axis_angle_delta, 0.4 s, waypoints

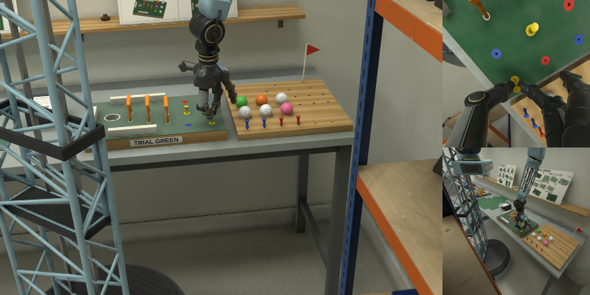R 449 -142 61, 10 6 -99, 99 7 10, 3, tips 0 -14 175, 30 94 176, 0 12 177, -30 95 176. Base. Camera -860 -1033 832, 73 48 -50, 53 -85 -3

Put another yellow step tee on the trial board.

position: 0.1 0.0 -1.0; gripper: 0.0; thumb: 0.0 0.7 -0.3; index: 0.0 0.0 0.0; middle: 0.0 -1.2 -0.5; ring: 0.0 0.0 0.0
base: 0.0 0.0 0.0
